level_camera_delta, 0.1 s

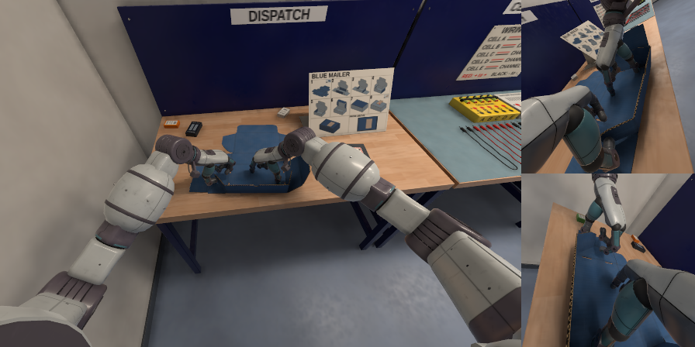R 17 674 572, 0 100 0, -87 0 50, 73, tips 21 -6 153, 20 120 155, 9 56 79. L -161 657 547, 2 100 2, -73 3 -69, 21, tips 25 -29 133, 25 -87 135, 9 -54 93. Base. Camera 695, 0 76 65, 100 0 0

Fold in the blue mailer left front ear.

R502517499499500500485t500510501i501493501m501500501 L512501513500510500501t500499500i500501500m500500500 B500500500
